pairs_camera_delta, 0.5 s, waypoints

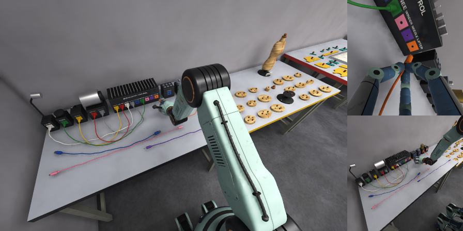R -75 -80 906, -40 -35 85, 66 -75 0, 3, tips 0 -10 148, 7 4 147, -9 6 148. Base. Camera 681, 0 -67 -75

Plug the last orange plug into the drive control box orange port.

position x=-19 y=-17 z=+28 rotation rx=+0.0 ry=+0.8 rz=+0.8 grip=-3 thumb thumb_x=+0 thumb_y=+2 thumb_z=-1 index index_x=+0 index_y=-1 index_z=+0 middle middle_x=+2 middle_y=-1 middle_z=-1
